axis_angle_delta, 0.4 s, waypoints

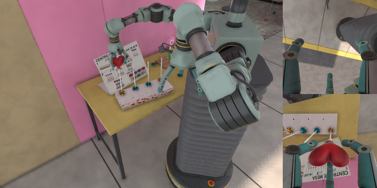R 637 -107 329, -1 -2 -100, 100 9 -2, 72, tips 0 -44 147, 38 22 147, -39 22 147. L 242 340 544, 0 0 -100, 0 -100 0, 142, tips 0 82 147, 71 -41 147, -71 -41 147. Base. Camera 267 906 988, 16 -73 -66, -98 -18 -4

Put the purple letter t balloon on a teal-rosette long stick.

right position: 0.0 -0.7 7.3; rotation: -0.11 0.12 0.99 0.3; gripper: 7.3; thumb: 0.0 -0.1 0.0; index: 0.0 0.0 0.0; middle: 0.0 0.0 0.0
left position: 0.0 0.0 0.0
base: 0.0 0.0 0.0
